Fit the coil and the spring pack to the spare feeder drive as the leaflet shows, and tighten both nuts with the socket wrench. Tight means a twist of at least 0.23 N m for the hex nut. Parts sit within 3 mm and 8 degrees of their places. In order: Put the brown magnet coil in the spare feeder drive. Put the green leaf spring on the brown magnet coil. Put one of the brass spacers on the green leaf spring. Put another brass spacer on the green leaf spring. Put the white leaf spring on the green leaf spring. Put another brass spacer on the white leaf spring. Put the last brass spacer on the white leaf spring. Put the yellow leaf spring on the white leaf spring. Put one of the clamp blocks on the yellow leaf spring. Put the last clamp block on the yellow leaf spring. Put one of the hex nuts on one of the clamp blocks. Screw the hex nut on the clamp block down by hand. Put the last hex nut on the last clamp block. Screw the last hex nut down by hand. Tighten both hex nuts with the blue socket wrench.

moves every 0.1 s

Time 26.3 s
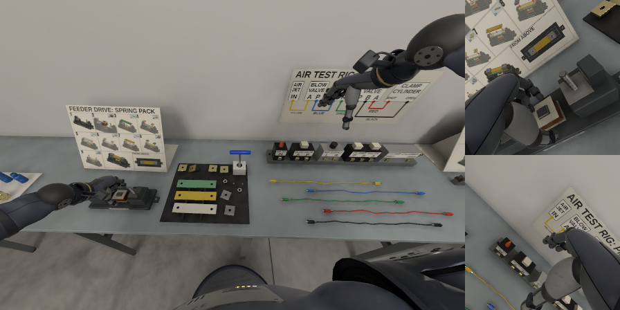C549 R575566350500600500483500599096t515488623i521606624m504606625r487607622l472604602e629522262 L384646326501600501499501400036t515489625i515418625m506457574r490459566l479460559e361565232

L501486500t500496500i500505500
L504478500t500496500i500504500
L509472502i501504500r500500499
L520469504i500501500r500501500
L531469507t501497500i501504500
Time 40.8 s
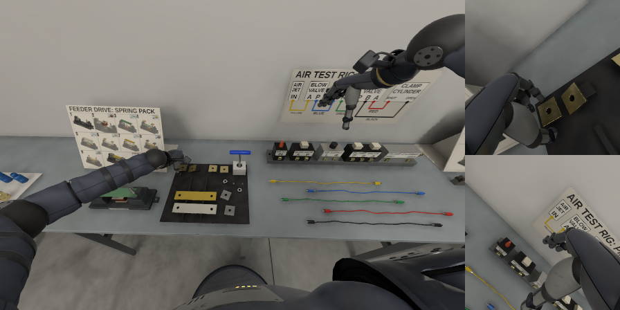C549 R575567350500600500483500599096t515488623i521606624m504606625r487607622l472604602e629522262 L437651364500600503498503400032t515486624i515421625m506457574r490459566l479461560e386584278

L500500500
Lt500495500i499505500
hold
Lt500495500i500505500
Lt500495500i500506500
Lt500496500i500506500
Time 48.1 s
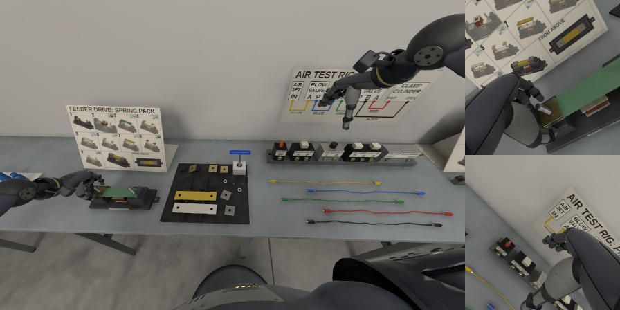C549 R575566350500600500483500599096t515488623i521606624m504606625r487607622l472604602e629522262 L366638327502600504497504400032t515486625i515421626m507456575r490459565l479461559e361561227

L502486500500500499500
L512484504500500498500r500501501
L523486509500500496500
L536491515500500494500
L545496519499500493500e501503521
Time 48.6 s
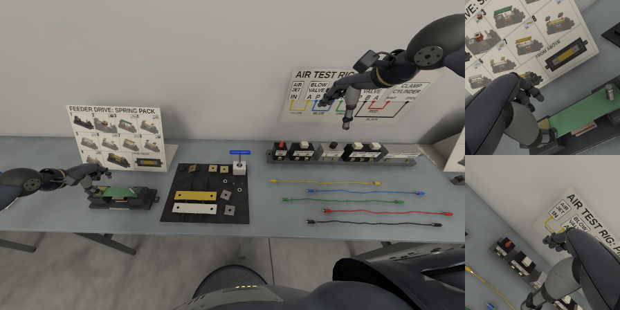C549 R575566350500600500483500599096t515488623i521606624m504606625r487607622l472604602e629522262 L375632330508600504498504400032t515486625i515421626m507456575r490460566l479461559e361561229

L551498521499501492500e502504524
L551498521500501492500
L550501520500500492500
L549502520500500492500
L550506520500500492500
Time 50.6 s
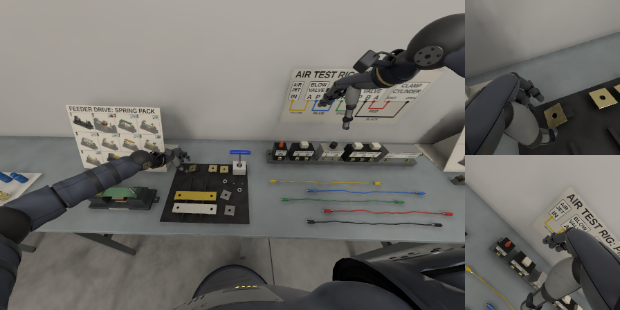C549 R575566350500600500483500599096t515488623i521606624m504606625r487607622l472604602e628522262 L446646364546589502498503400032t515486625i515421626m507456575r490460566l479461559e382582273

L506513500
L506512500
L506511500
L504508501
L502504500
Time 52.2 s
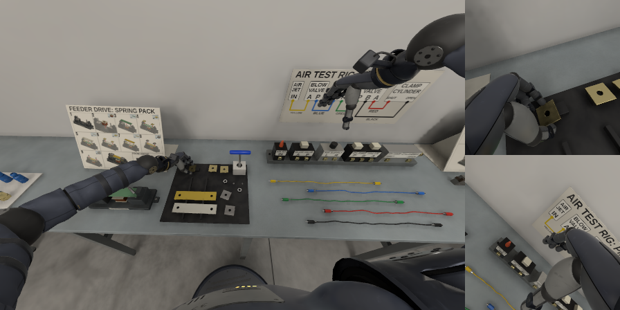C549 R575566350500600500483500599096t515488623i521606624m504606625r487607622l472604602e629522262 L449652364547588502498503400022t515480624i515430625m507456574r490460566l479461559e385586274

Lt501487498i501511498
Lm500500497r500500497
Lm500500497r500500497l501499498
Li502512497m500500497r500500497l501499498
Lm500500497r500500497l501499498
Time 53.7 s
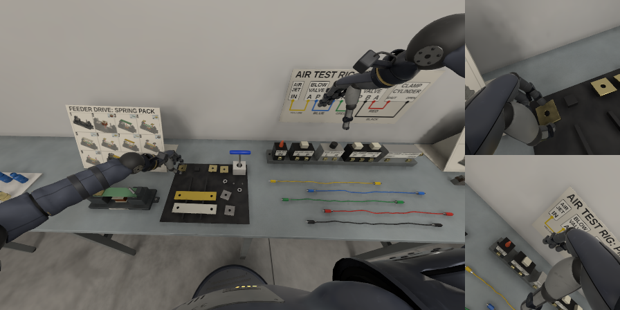C549 R575567350500600500483500599096t515488623i521606624m504606625r487607622l472604602e629522262 L439641356539592503498504400021t515479624i515431625m507455562r490459556l478459551e377580267

L462480468500500510500
L462479468500500510500
L462480468500500510500
L461480468499500510500
L461480468499500510500
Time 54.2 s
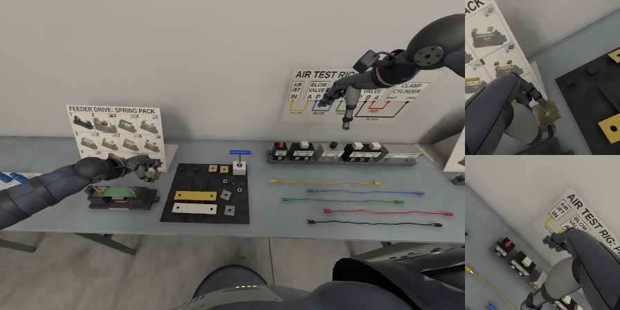C549 R575567350500600500483500599096t515488623i521606624m504606625r487607622l472604602e629522262 L417631339521598503499504400021t515479624i515431625m507455562r490457556l478458551e365569248

L462480468500500509500
L464483470500500509500
L467489473499500508500
L479500482499500506500
L491509492
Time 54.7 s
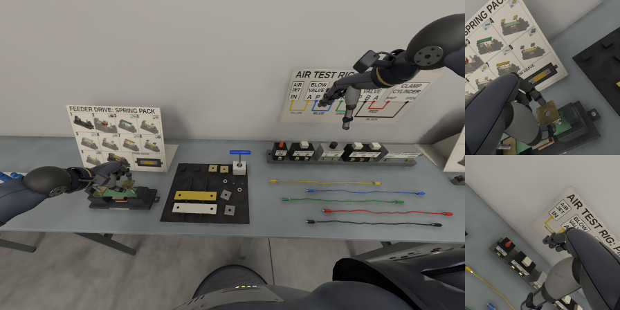C549 R575566350500600500483500599096t515488623i521606624m504606625r487607622l472604602e629522262 L401626326508600504498504400021t515479624i515431625m507455562r490457556l478458551e361560231

L498509498
hold
hold
hold
L500499500500500499500
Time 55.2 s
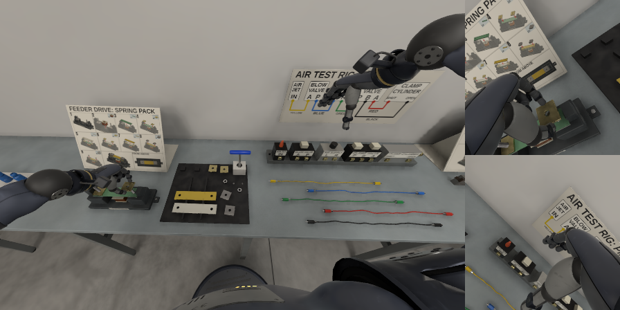C549 R575566350500600500483500599096t515488623i521606624m504606625r487607622l472604602e629522262 L401627326508600503498503400021t515479624i515431625m507455562r490457556l478458551e361561230

L500500501500500498500
L499501501500500497500
L499501500500500497500
L499500499500500497500
L499500499
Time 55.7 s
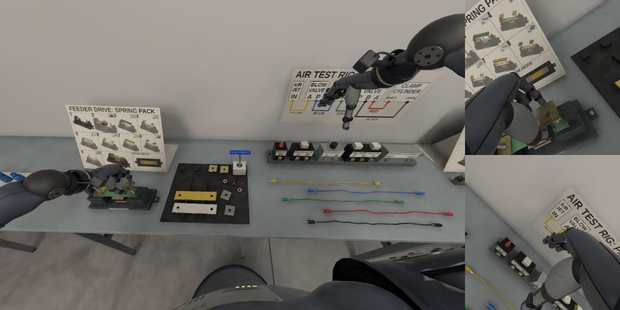C549 R575566350500600500483500599096t515488623i521606624m504606625r487607622l472604602e629522262 L401628326513599503498503400021t515479624i515431625m507455562r490457556l478458551e361560229

L499502500500501499500
L500503500
L501504500
L500503500t502488498i501511498
L500502500
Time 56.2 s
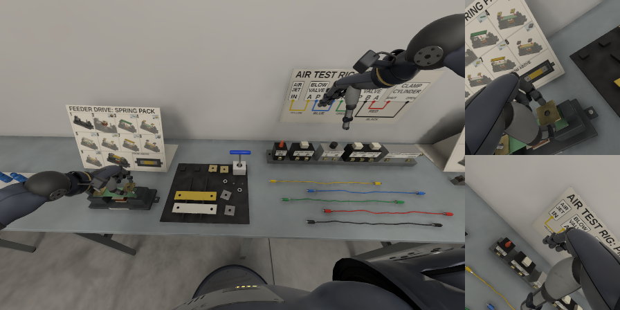C549 R575566350500600500483500599096t515488623i521606624m504606625r487607622l472604602e629522262 L401629326513599503497503400021t516479624i515431626m507455562r490457556l478458551e361561230

hold
hold
hold
L500505500
L500511500
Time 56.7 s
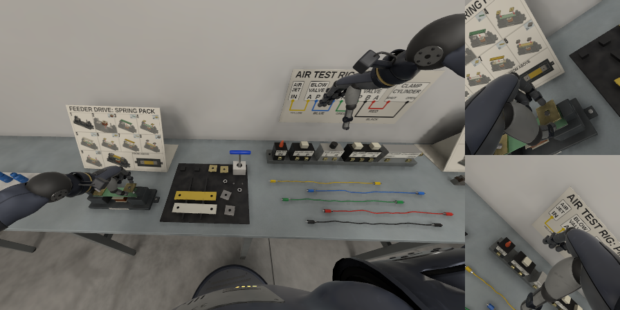C549 R575566350500600500483500599096t515488623i521606624m504606625r487607622l472604602e629522262 L401631326513599503498503400021t516479624i515431626m507455562r490457556l478458551e361561230

L500515500
L500516500
L500514500
L500510500t500491498i501509498
L500505499t500497500i500503500
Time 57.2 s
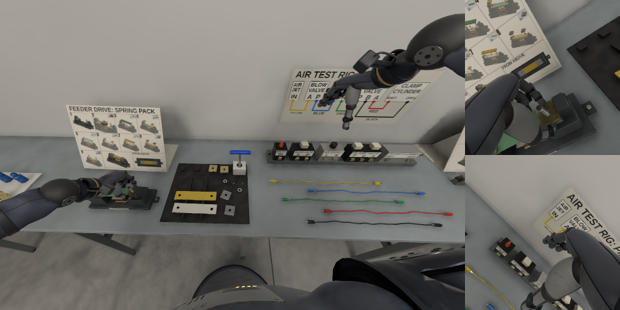C549 R575566350500600500483500599096t515488623i521606624m504606625r487607622l472604602e629522262 L401638326513599503498503400021t516479624i515431626m507455562r490457556l478458551e361563232

Lt500501500i500499500
Lt500502500i500498500
Lt500503500i500497500
Lt500504500i500496500
Lt500506500i501492500m500501505r500502504l501502503
Lt499504500m500502507r500501504l500501503
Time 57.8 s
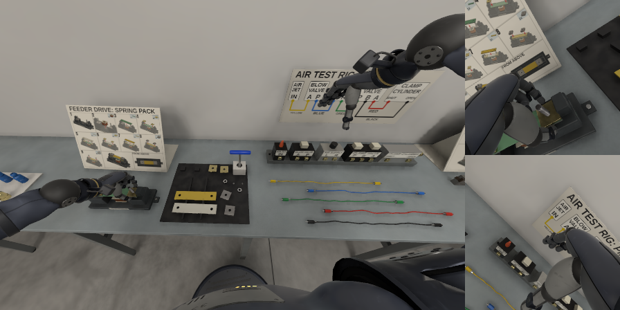C549 R575566350500600500483500599096t515488623i521606624m504606625r487607622l472604602e629522262 L401638326513599503498503400029t516484625i515425626m507455563r490458556l478458551e361564231

Lm500502508r500502507l500501504
Lm499500506l500501502
Lm499499505r500500504l501503504
Lr500500502l501501504
Lm500500502r500500502
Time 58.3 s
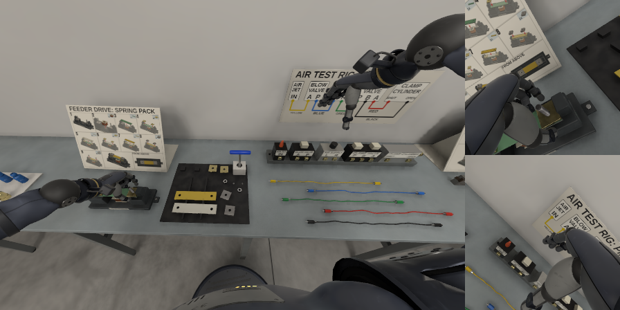C549 R575566350500600500483500599096t515488623i521606624m504606625r487607622l472604602e629522262 L401638326513599503498503400033t515486625i516420626m506456573r490459564l479461557e361563231

Ll500500502
Lr500500502l500500501
L500499500t500496500i499504500
L500493500i500504499r500501500
L502487500
L510483498t500496499i500504499
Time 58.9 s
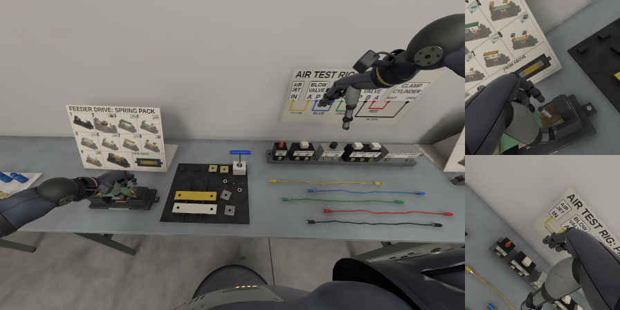C549 R575566350500600500483500599096t515488623i521606624m504606625r487607622l472604602e629522262 L401635326513599503497503400027t515483625i515424625m506456574r490460566l479461560e361563231

L521483495500500501500t500493499i500508499m500500498r500499498l500500498
L536489493500500503500t500498500i500502500m500500499r500499500l501500500e500500509
L547497491500500503500t500502501i500498501m500500501r500500501
L552504490500500503500l500500501
L553509490500501503500t500502500m500500501
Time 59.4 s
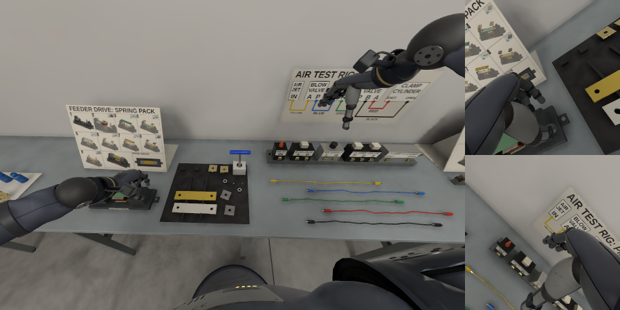C549 R575566350500600500483500599096t515488623i521606624m504606625r487607622l472604602e628522262 L420631322509600503497504400025t515481625i515425626m506457574r490460566l479461559e362565237

L553510490500501503500
L552510489500500503500
L552510489500500503500e520527541
L552510489500501503500
L550509491500501504500
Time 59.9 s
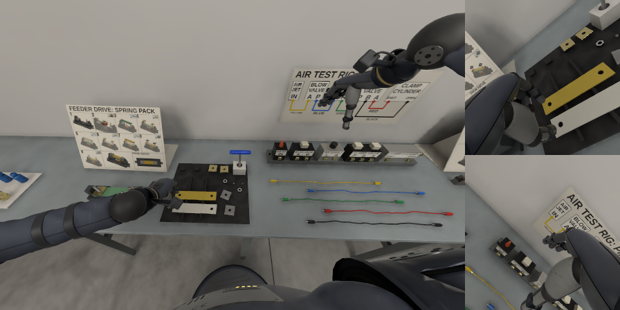C549 R575566350500600500483500599096t515488623i521606624m504606625r487607622l472604602e629522262 L445636317504600504497504400026t515482624i515425626m506457574r490460566l479461559e371579257

L544510491
L530512494500500502500
L515513497
L505508498
L500503499
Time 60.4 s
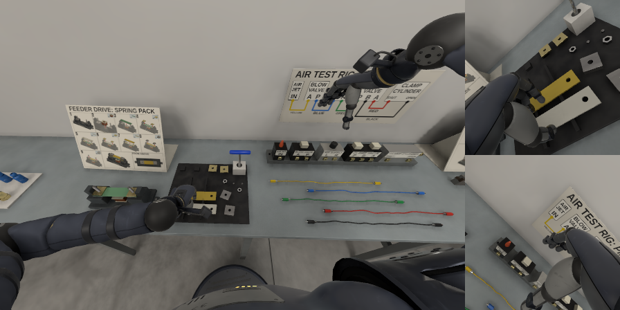C549 R575566350500600500483500599096t515488623i521606624m504606625r487607622l472604602e628522262 L462642313500600504496504400026t515482624i515425626m506457574r490460566l479461559e382590267

hold
hold
L500505500500501500500e500498500
L499511500
L499515500
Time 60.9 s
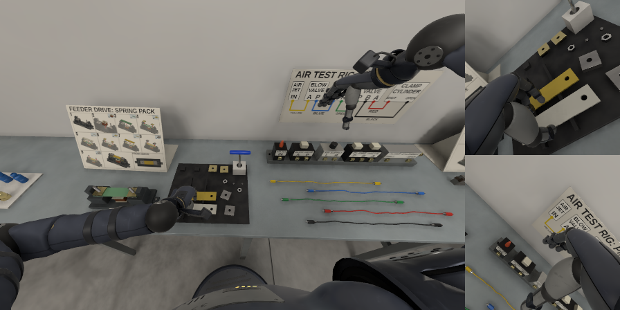C549 R575567350500600500483500599096t515488623i521606624m504606625r487607622l472604602e628522262 L462645313500600504495504400026t515482624i515425626m506457574r490460566l479461559e381590267

L499516500
L500512500
L500509500
L500505500
hold
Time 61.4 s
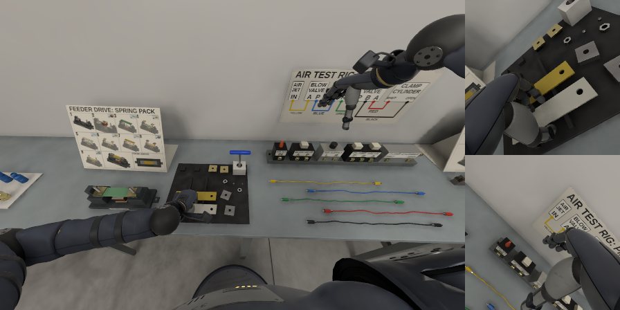C549 R575567350500600500483500599096t515488623i521606624m504606625r487607622l472604602e629522262 L461651313500600504495504400026t515482624i515425626m506457574r490460566l479461559e382593265

hold
Lt500494500i500506500
hold
Li500506500
Lt500499500i500503499
Lt500494499i500507498m500500499r500500499l500500499
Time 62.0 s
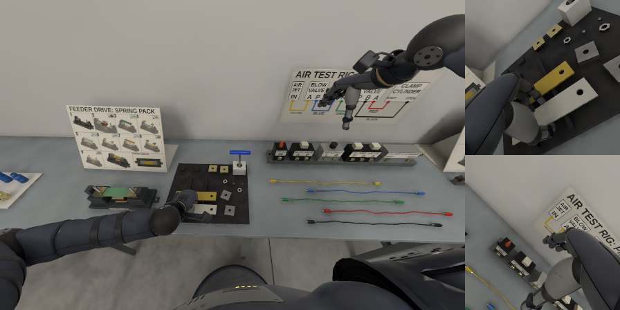C549 R575567350500600500483500599096t515488623i521606624m504606625r487607622l472604602e629522262 L462651313500600504495504400021t515479625i515429626m506457574r490460566l479461559e382593265

Lt501490498i501511497m500500497r500500497l501500497
Lt501487497i501512497
Lm500500497r500500497
Lm500500497r500500497l501500497
Lm500500497
Lm500500497r500500497
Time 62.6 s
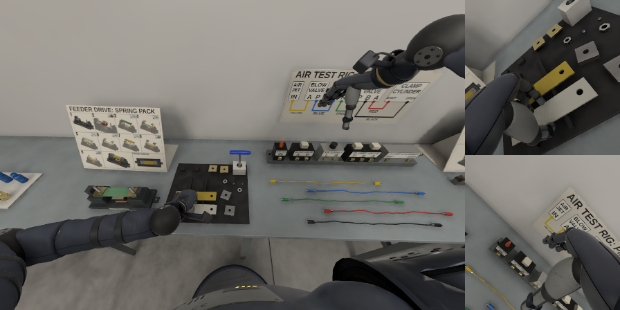C549 R575567350500600500483500599096t515488623i521606624m504606625r487607622l472604602e629522262 L462651313500600504495504400019t515478624i515430625m506457569r491460561l479461555e382593265

Lm500500497r500500497l500500498
hold
L500496500m500500497r500499498l500499498
L499489500
L493483501
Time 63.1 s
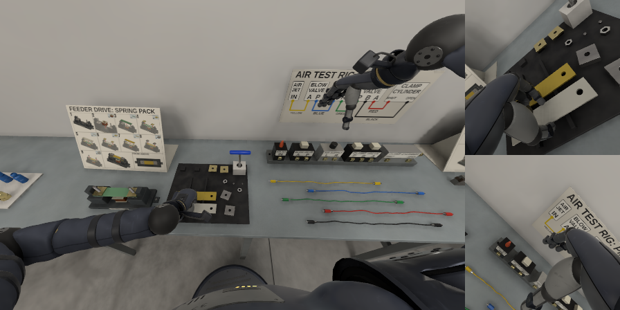C549 R575567350500600500483500599096t515488623i521606624m504606625r487607622l472604602e629522262 L461649313500600504495504400019t515478624i515430625m506457565r491460558l479460552e382592266

L484479503m500499498r499499499l500499499
L473477504e479475487
L463477506e474468480
L457477507t500488498m500499499r500499499l500499499
L455476507499500500500
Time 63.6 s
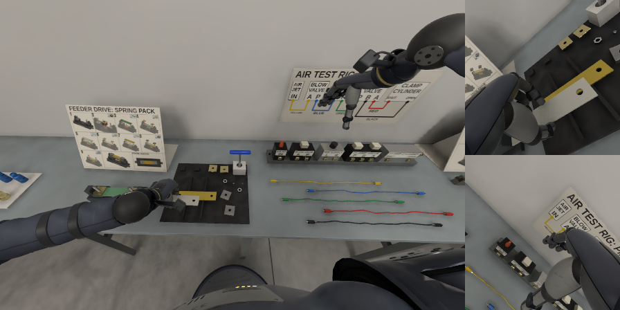C549 R575566350500600500483500599096t515488623i521606624m504606625r487607622l472604602e629522262 L444635316500600504495504400020t515478624i515430625m506455563r490459557l478459551e371578257

L454477507
L454478507r500498499
L453481507500499500500
L451487507
L450492508
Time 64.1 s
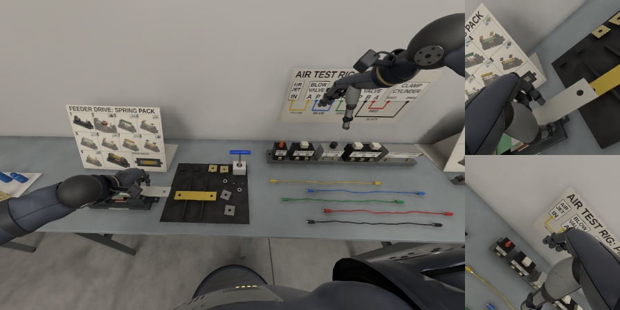C549 R575566350500600500483500599096t515488623i521606624m504606625r487607622l472604602e629522262 L418626320500600503496503400020t514478624i515430625m506455562r490457556l478458551e362564238

L449496508
L449497509
L449498509500499500500
L451498508
L454498507
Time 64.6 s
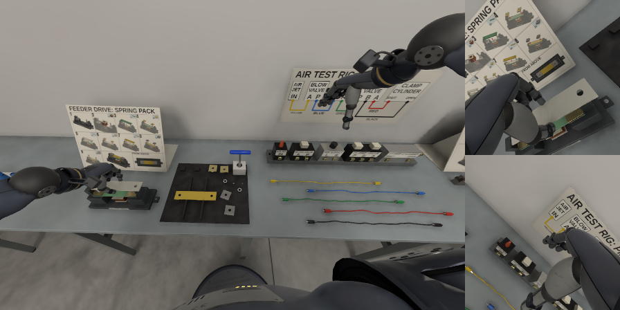C549 R575566350500600500483500599096t515488623i521606624m504606625r487607622l472604602e629522262 L394625325501600503497503400020t514478624i515430625m506455562r490457556l478458551e361559227

L466502505
L482509502500500501500
L495510500
L500505501
hold
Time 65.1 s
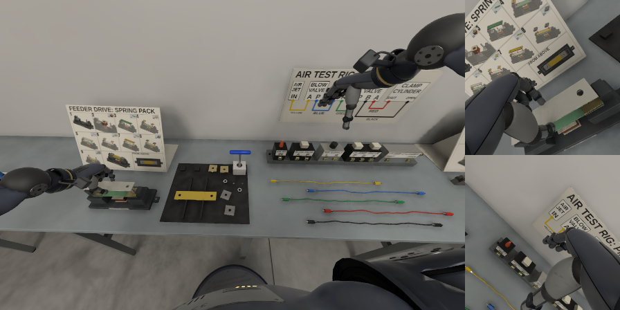C549 R575566350500600500483500599096t515488623i521606624m504606625r487607622l472604602e629522262 L384627326500600503496503400020t514478624i515430625m506455562r490457556l478458551e361559226

hold
L500500499
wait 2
L500501500499499500500
L500502499499498500500
L501502500
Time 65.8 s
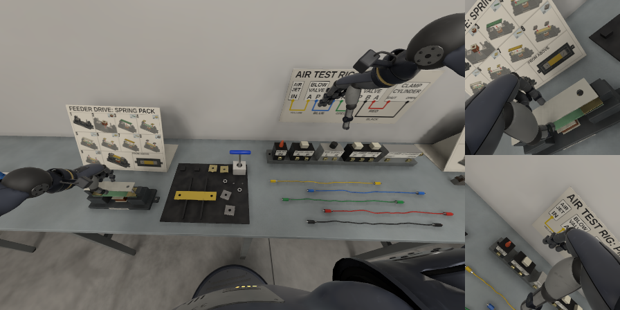C549 R575566350500600500483500599096t515488623i521606624m504606625r487607622l472604602e629522262 L384628326500600502498502400020t514478624i515430625m506455562r490457556l478458551e361559227

L500503500
L500502500500499500500
L500501499
hold
L500501500500502500500
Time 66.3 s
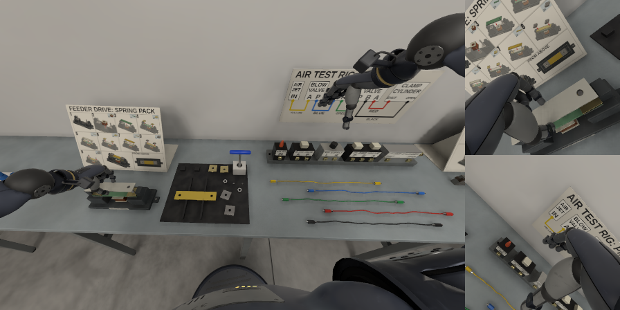C549 R575566350500600500483500599096t515488623i521606624m504606625r487607622l472604602e629522262 L384629326500600502499502400020t514478624i515430625m506455562r490457556l478458551e361559227

L500501500500501500500
L500501500500498500500
L500501500500499500500
L500501500500502500500
L500501500
